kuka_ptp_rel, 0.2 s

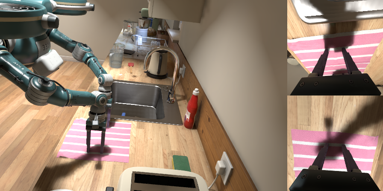R joints 61 22 -86 64 -120 80 135, 390 -186 925, 0 -21 -98, -100 -2 0, 46. L joints 63 8 -91 55 81 -60 -44, 386 5 925, 0 -26 -97, 100 2 0, 46. Torso joints 715. Camera 535 -920 1576, 4 89 -45, 99 1 11

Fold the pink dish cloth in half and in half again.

R: PTP_REL {A1 -0.19, A2 -0.02, A3 -0.06, A4 -0.03, A5 -0.16, A6 -0.23, A7 0.10}
R: GRIP(35.5)
L: PTP_REL {A1 -0.11, A2 0.16, A3 -0.10, A4 0.24, A5 -0.22, A6 0.23, A7 0.15}
L: GRIP(35.8)
